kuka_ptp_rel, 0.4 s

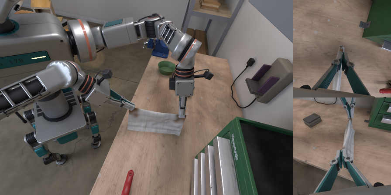R joints 105 -12 -78 85 -139 68 9, 532 335 999, 34 71 -61, 94 -32 15, 1. L joints -39 118 66 88 127 -102 -75, 662 508 1001, 30 6 -95, 74 -65 19, 2. Torso joints 174. Camera 858 160 1459, -54 41 -73, 51 85 11

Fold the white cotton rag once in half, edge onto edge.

R: PTP_REL {A1 -4.17, A2 -4.00, A3 -4.04, A4 -1.08, A5 -2.94, A6 -4.07, A7 -0.42}
R: GRIP(0.0)
L: PTP_REL {A1 -0.67, A2 -10.90, A3 -1.54, A4 8.18, A5 -6.34, A6 5.40, A7 -3.62}
L: GRIP(0.8)
